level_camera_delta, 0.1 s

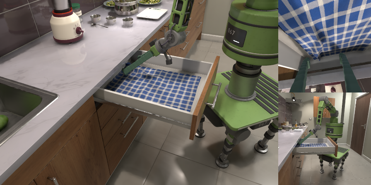R -58 625 1066, -65 66 39, -52 -1 -85, 138. Camera 1440, -2 61 79, 100 4 0

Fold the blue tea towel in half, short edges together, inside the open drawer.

R500502509500502500471
